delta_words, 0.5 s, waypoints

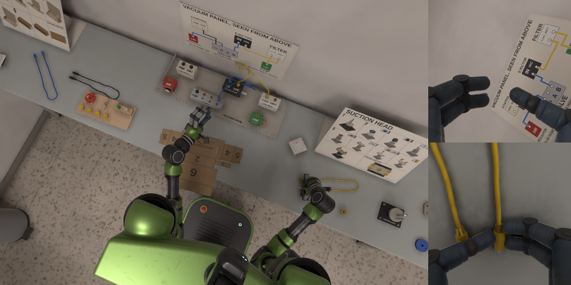R 444 1445 105, -4 100 1, -4 0 -100, 7, tips 0 -13 128, 12 11 130, -12 12 131. L -26 1115 404, 47 -51 72, 44 84 31, 23, tips 0 20 130, 12 -20 131, -12 -19 131. Base. Camera 1438, 0 97 23, 100 0 0

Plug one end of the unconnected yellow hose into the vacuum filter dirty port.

R left 2 up 10 near 1 tipleft 1 close 7t500509496i500494497m500492496 L right 1 tipnear 1 tipright 1 open 1t500501500i500500500m500500500 B500500500
